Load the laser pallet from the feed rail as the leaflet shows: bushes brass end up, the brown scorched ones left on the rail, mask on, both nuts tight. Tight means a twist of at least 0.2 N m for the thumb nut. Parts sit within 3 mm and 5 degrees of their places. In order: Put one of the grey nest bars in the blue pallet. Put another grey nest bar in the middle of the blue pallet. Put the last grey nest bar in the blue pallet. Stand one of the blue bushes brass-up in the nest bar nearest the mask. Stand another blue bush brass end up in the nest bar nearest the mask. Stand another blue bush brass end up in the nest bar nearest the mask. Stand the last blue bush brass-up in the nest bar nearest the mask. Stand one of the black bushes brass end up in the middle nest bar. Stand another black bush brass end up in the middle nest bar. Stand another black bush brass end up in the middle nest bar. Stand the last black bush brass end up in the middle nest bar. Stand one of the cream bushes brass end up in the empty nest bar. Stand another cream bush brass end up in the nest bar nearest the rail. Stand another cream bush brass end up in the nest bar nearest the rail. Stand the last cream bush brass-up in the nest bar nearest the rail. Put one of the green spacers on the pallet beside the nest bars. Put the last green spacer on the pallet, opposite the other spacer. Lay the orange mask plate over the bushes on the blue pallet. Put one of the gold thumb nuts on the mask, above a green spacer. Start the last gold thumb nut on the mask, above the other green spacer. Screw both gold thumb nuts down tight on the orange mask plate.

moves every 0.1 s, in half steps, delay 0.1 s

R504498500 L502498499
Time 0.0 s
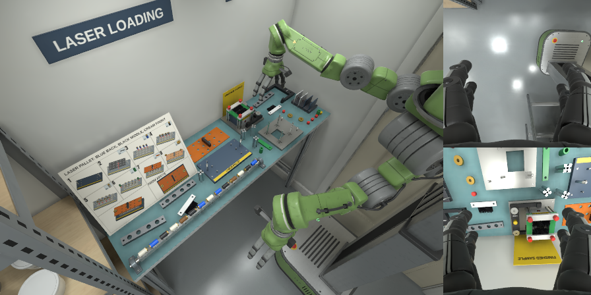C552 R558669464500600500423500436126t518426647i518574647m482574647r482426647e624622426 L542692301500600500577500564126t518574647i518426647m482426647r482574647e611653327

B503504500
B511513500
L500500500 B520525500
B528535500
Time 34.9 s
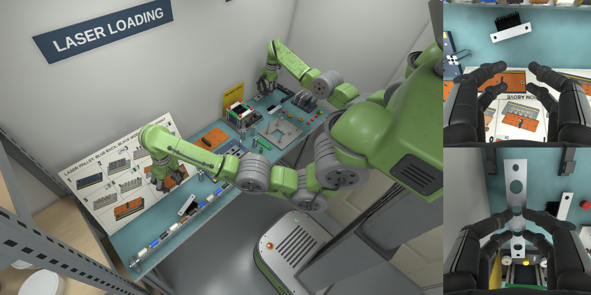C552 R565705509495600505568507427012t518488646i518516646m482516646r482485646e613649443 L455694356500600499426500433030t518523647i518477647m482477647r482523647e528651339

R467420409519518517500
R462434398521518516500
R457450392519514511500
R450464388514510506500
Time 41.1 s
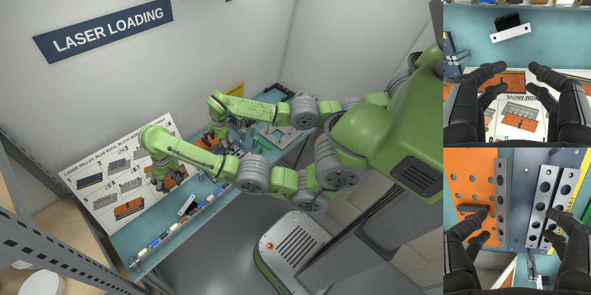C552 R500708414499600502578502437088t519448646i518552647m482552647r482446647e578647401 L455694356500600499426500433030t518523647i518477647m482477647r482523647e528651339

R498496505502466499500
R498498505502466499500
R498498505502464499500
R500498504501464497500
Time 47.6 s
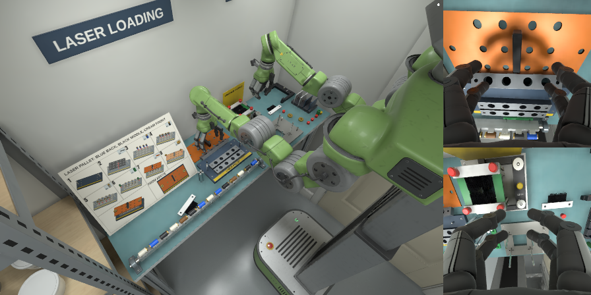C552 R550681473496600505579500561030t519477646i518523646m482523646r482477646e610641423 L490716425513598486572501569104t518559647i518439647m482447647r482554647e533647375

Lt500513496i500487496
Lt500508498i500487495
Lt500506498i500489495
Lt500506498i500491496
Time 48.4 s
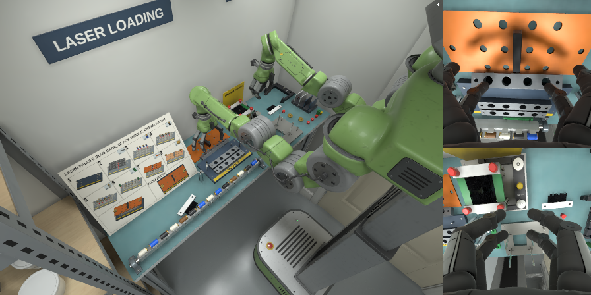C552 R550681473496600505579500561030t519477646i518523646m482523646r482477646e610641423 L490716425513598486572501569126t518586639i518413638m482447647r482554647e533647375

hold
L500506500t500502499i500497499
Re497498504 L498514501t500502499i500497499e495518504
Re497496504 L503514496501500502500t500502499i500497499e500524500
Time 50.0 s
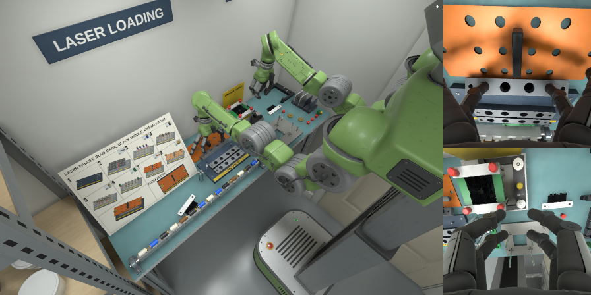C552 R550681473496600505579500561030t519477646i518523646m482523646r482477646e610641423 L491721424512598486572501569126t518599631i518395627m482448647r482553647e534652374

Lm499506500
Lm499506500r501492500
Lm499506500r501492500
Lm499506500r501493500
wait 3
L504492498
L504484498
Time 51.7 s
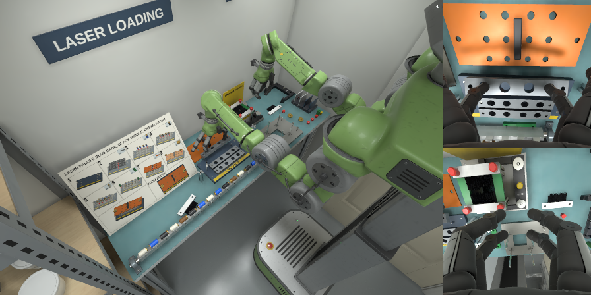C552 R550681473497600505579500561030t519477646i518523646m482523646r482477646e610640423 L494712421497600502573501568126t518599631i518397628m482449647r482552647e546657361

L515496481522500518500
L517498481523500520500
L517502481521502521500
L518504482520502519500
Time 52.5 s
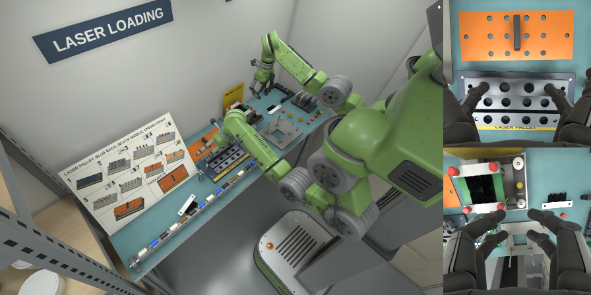C552 R551681473496600505579500561030t519477646i518523646m482523646r482477646e610640423 L499712415473592530575500566126t518599631i518397628m482449647r482552647e564670339

hold
L502500499498500496500
L502502499497500495500
L500504500
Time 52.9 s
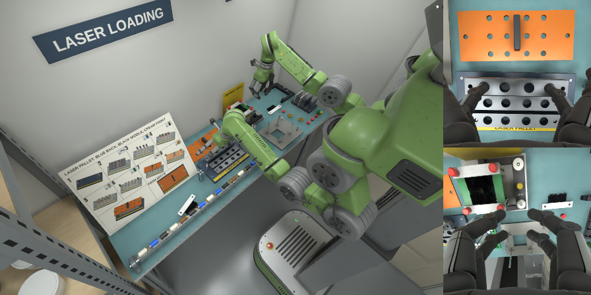C552 R550681473496600505579500561030t519477646i518523646m482523646r482477646e610641423 L499712416475592529575499567126t518599631i518397628m482449647r482552647e564669340

L500510500
L502512499
L504512498
L502512499
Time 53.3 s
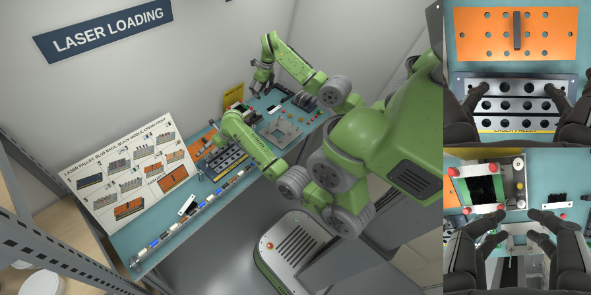C552 R550681473496600505579500561030t519477646i518523646m482523646r482477646e610641423 L498714416476593528575499567126t518599631i518397628m482449647r482552647e563670340

L502510499
L502506499
hold
hold
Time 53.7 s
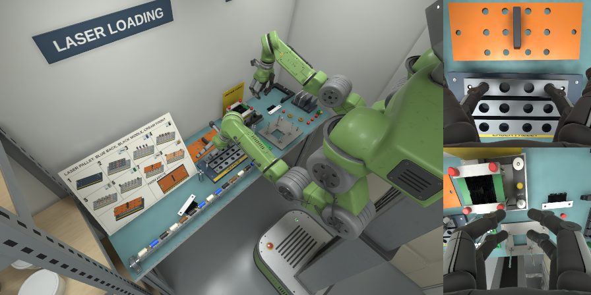C552 R550681473496600505579500561030t519477646i518523646m482523646r482477646e610641423 L498717416476593528574499567126t518599631i518397628m482448646r482552647e563671340

Lm500497500r500503500
Lm500496500r500505500
Lm500495500r500506500
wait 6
L501492497
L501482497
L502472499m500500499r500499500
L502468499m500502500r500496500
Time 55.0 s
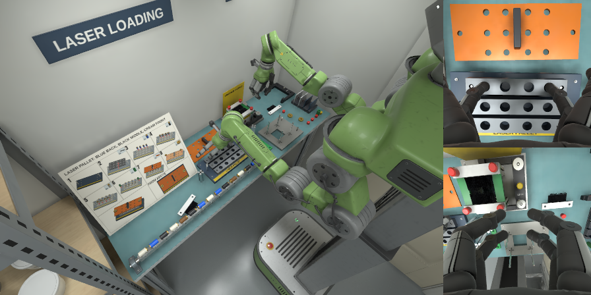C552 R550681473496600505579500561030t519477646i518523646m482523646r482477646e610641423 L498715416476593528575499567126t518599631i518397628m482445647r482556647e563670340

L502478499m500502500r500497500
hold
Lr500501500
Lm500499500
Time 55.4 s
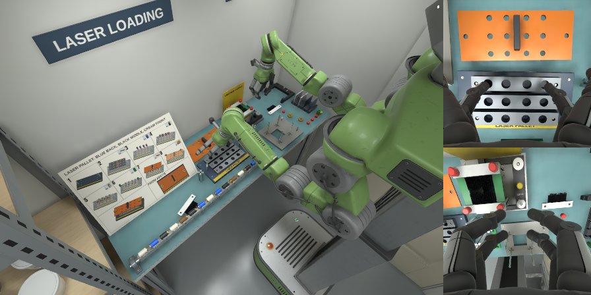C552 R550681473496600505579500561030t519477646i518523646m482523646r482477646e610641423 L498711416476593528575499567126t518599631i518397628m482447646r482553647e563669340

L502498499t500482511i500529517m500503500r500498499
L502490499t500467515i500538518m500509500r500492500
L502482499t500467513i500536514m500512500r500488500e496500506
Re498500501 L502470499i500521504m500512500r500487500e493504508
L502458495t500490501i500515501m500512500r500488500
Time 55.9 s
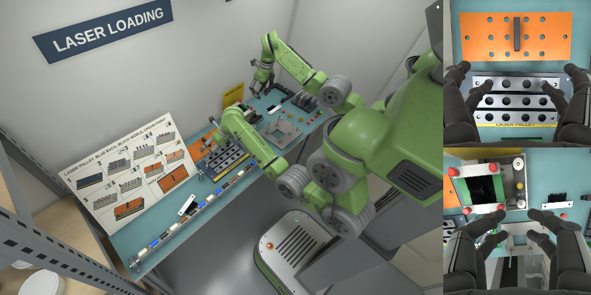C552 R550681473496600505579500561030t519477646i518523646m482523646r482477646e610641423 L498709416476593528575499567123t518570645i518430646m482454646r482547647e563669341

L497444484497500499500t500495500i500513500m500512500r500488500
L494434474t500494499i500513500m500512500r500488500
L493438472t500492500i500513500m500512500r500488500
L494452474501500502500t500488500i500513500m500505500r500495500
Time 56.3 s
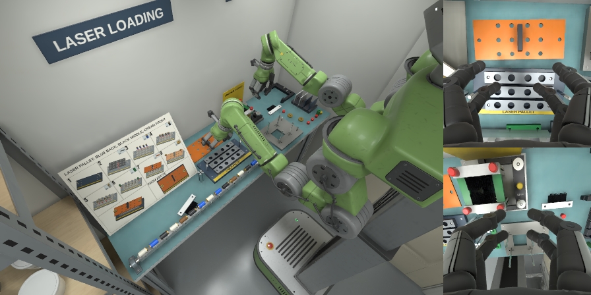C552 R550681473496600505579500561030t519477646i518523646m482523646r482477646e610640423 L497698413476593528575499567094t518558647i518448646m482468647r482533647e561666342

L497482484t500485500i500513500m500505500r500495500
L500508491t500485500i500512500m500504500r500496500
L501512497t500488500i500512500
Lt500488500i500512500m500502500r500498500
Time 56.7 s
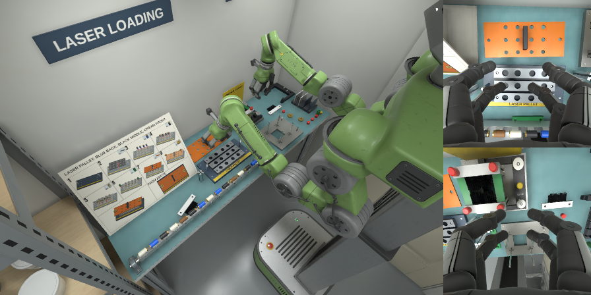C552 R550681473496600505579500561030t519477646i518523646m482523646r482477646e610640423 L496693409476593528575500566062t518542647i518463646m482475647r482525647e561667341

Lt500488500i500511500
Lt500488500i500505500
Lt500495500i500504500
Lm500502500r500498500
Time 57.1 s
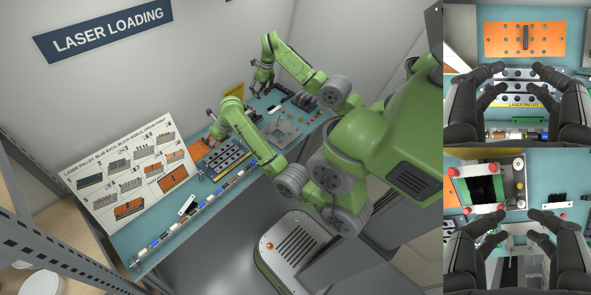C552 R550681473496600505579500561030t519477646i518523646m482523646r482477646e610640423 L496694409476593528575500567035t518527647i518475646m482477647r482523647e561667341

Lt500496498i500508498m500507498r500493498 B497506500
Lt500498500i500501500m500499500r500501500 B492515500
R499496494500500500500 Lm500498500r500502500 B486526500
Li500497501m500496501 B480536500
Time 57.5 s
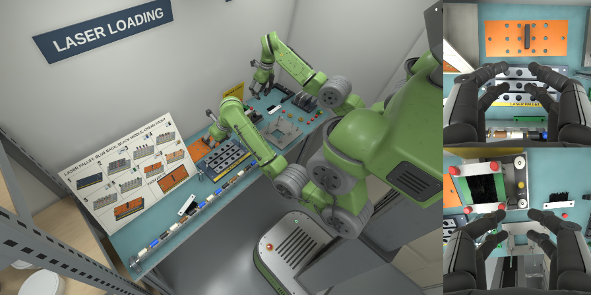C552 R550682471496600504579500561030t519477646i518523646m482523646r482477646e609640420 L496694407475593527575500567026t518523646i518480645m482481646r482519646e560667338

B475544500
R499496489 B472550501
B471554501
B470556500
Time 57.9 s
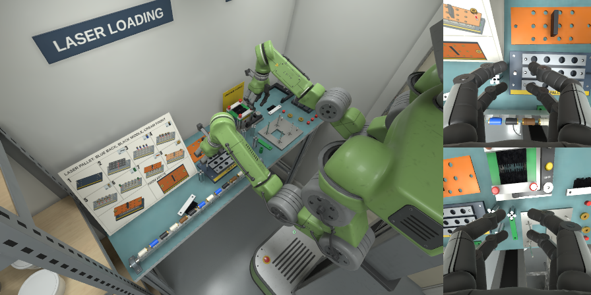C552 R541681450496600505579500562030t519477646i518523646m482523646r482477646e601640400 L487693386475593528574500567029t518523647i518478646m482477646r482523646e552667318

B470555500
B472552500
B474547500
B478540500
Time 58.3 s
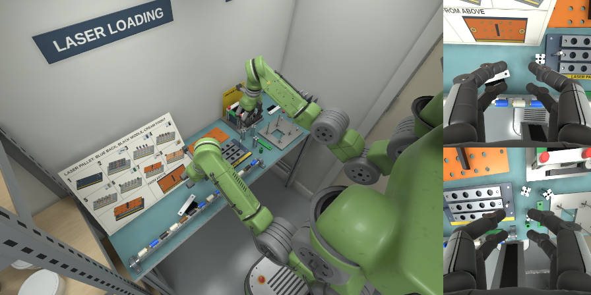C552 R531681424497600505579500561030t519477646i518523646m482523646r482477646e591640375 L477694360476593528575499567029t518523647i518478646m482477646r482523646e542667293

B483532501
B488522500
B494511500
hold
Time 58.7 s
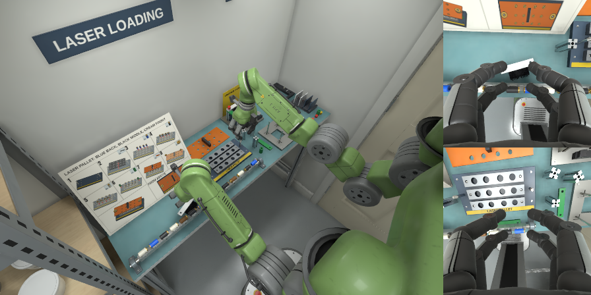C552 R524681408497600505579500562030t519477646i518523646m482523646r482477646e584640360 L470694344476593528574499567029t518523647i518478646m482477646r482523646e535667277

hold
hold
hold
L500498491500498500500
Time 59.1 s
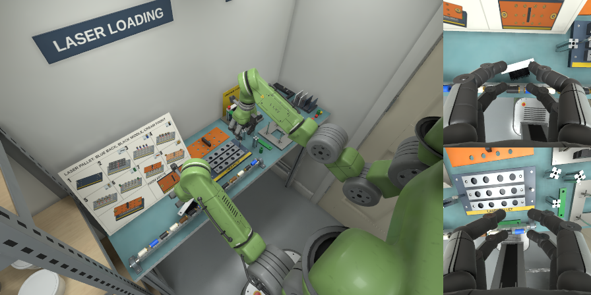C552 R525682409496600504579500562030t519477646i518523646m482523646r482477646e584640359 L471694345475593528575500567029t518523647i518478646m482477646r482523646e535667277

hold
hold
hold
hold
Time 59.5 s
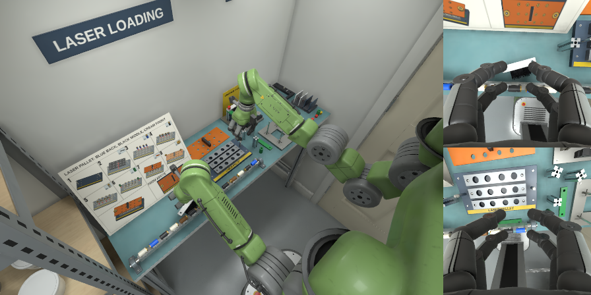C552 R524681408496600505579500562030t519477646i518523646m482523646r482477646e584640359 L470694344475593527574500567029t518523647i518478646m482477646r482523646e535667277

E489498
E464492
E434485
E412480
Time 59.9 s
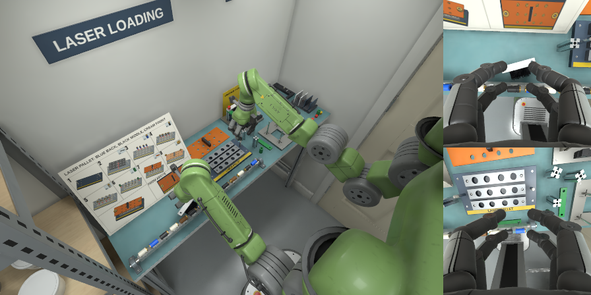C552 R524681408496600504579500562030t519477646i518523646m482523646r482477646e584640359 L470694344475593527574500567029t518523647i518478646m482477646r482523646e535667277

E410480
E431485
hold
hold
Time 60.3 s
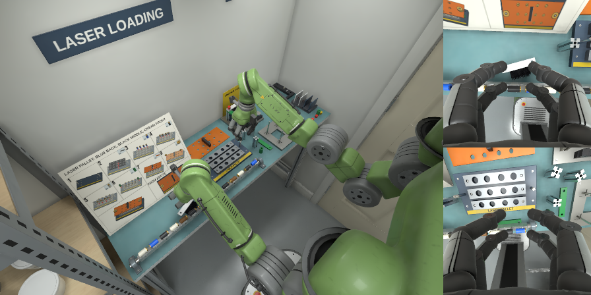C552 R524681408496600505579500562030t519477646i518523646m482523646r482477646e584640359 L470694344475593527574500567029t518523647i518478646m482477646r482523646e535667277

hold
hold
hold
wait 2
R519494512500502500500 L518502486500494497500
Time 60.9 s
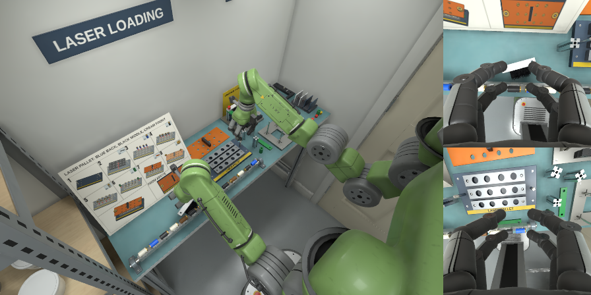C552 R524681408496600505579500562030t519477646i518523646m482523646r482477646e584640359 L470694344475593527574500567029t518523647i518478646m482477646r482523646e535667277

R538488529500506500500e513508515 L533506477498486493500
R559488545500514500500e517516523 L530510477494470488500
R575490560498522499500e525508529 L518512486493456480500
R588492572498532499500 L508514496493444472500
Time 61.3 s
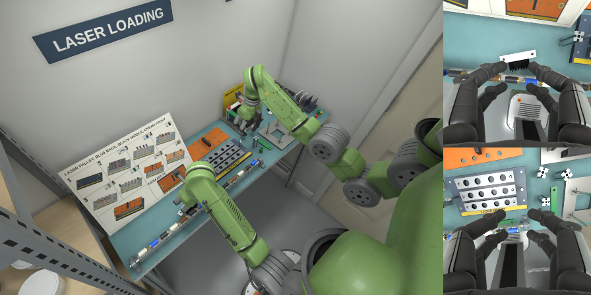C552 R532679414497600505582500557030t519477646i518523646m482523646r482477646e587642361 L475695340477595523565498576029t518523647i518478646m482477646r482523646e537668275

R595494580498542499500 L500518500493436470500
R598494582500544500500 L500516500497434468500
R598490580501544498500 L504512501500434467500
R594490572501542498500 L510510500503436467500
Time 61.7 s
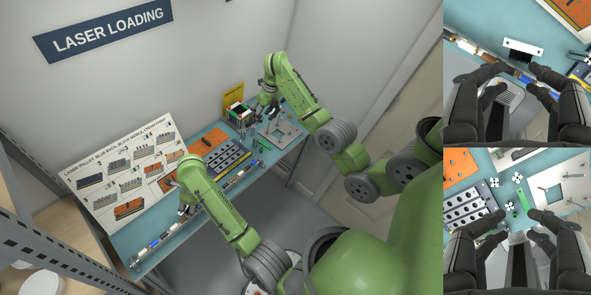C552 R552678432498600504595501531030t519477646i518523646m482523646r482477646e595641369 L476699340492599511522491597029t518523647i518478646m482477646r482523646e531665281

R584490564503536500500 L512510497505436466500
R568500552503530500500 L514510495505436466500
R552510540503524500500 L512510494507438465500
R530520523501514498500 L505516494510444464500
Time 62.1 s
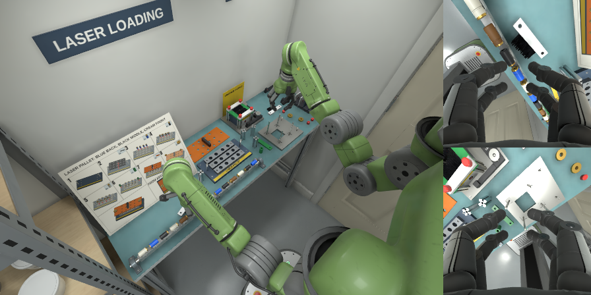C552 R570677447499600505600501503030t519477646i518523646m482523646r482477646e601641377 L479702340511598515470489595029t518523647i518478646m482477646r482523646e526666282

R513522510501506498500 L499522492510452464500e482520491
R504512501 L496534489507466468500e484516488
L493546490505478474500
L493540492504488485500
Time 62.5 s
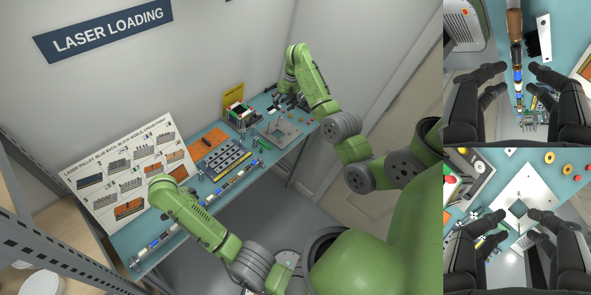C552 R574681450500600505600500496030t519477646i518523646m482523646r482477646e603644379 L480707339529592528437497577029t518523647i518478646m482477646r482523646e523671280

L498530496
R501500498 L501516498
hold
hold
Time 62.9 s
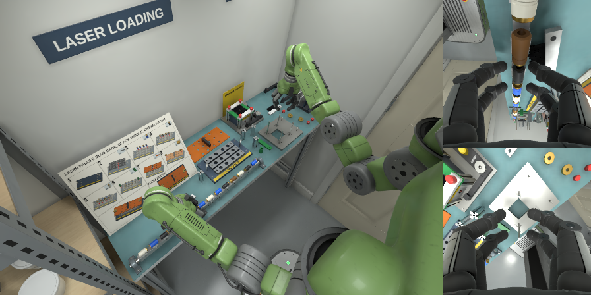C552 R574681450500600506600500496030t519477646i518523646m482523646r482477646e603644379 L479714339534589531432500574029t518523647i518478646m482477646r482523646e522675279

hold
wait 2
R500498497 L500498497
R498500496
R498500496 L500498497
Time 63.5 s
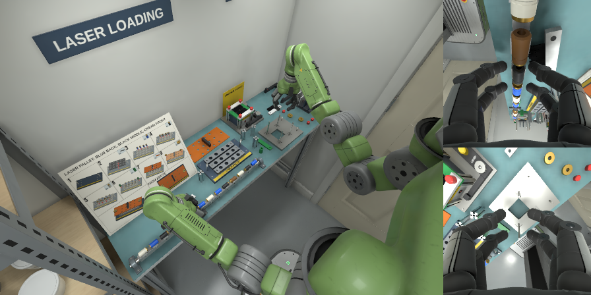C552 R574681450500600506600500497030t519477646i518523646m482523646r482477646e602644379 L479714339533589531432500574029t518523647i518478646m482477646r482523646e522675279

hold
R500498497
hold
Lm500503501r500497501
hold
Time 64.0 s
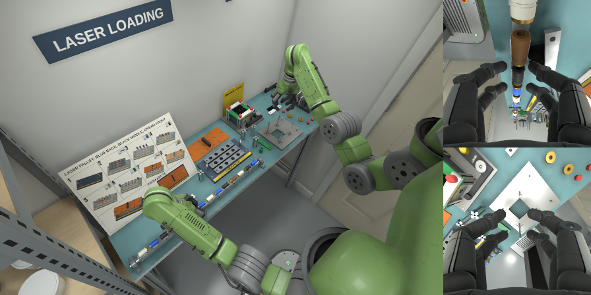C552 R574682450500600506600500497030t519477646i518523646m482523646r482477646e602644379 L479714339533589531432500574029t518523647i518478646m482477647r482523646e522675279

hold
Lm500504500r500497501
Lm500504500r500496500
Lm500504500r500496500
